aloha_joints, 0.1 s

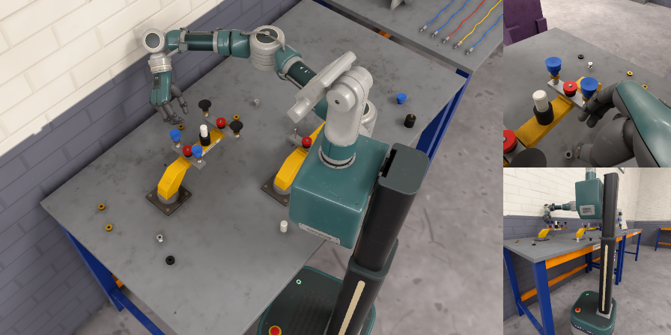R joints 91 29 -93 51 137 -101 -59, 556 -120 1021, -50 -4 -87, -9 100 0, 25, tips 15 27 124, 24 67 125, 6 67 125, -10 40 66, -21 39 60. Torso joints 690. Base. Camera -90 673 2155, 27 -51 -82, -89 -45 -2
[1.582, 0.507, -1.625, 0.889, 2.392, -1.755, -1.033, 0.26, 0.015, 0.027, 0.124, 0.024, 0.067, 0.125, 0.006, 0.067, 0.125, -0.010, 0.040, 0.066, -0.021, 0.039, 0.060, 0.690, 0.000, 0.000, 0.000]

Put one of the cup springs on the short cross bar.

[1.515, 0.498, -1.628, 0.874, 2.357, -1.709, -1.083, 0.26, 0.015, 0.027, 0.124, 0.024, 0.067, 0.125, 0.006, 0.067, 0.125, -0.010, 0.040, 0.066, -0.021, 0.039, 0.059, 0.691, 0.000, 0.000, 0.000]
